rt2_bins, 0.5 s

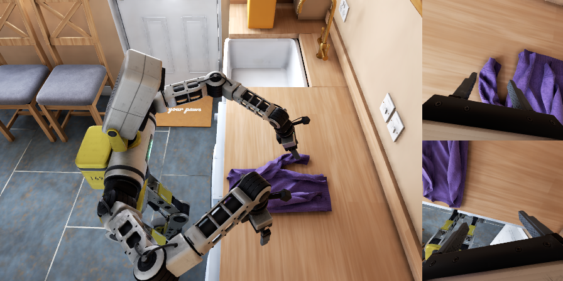R 457 -257 1152, 5 2 -100, 46 -89 0, 110. L 662 151 984, 46 0 -89, -2 -100 0, 67. Base. Camera 387 -644 1998, -6 64 -77, 100 4 -4

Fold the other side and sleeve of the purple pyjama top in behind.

0 128 128 128 128 128 128 1 147 130 92 127 113 130 99 128 128 128
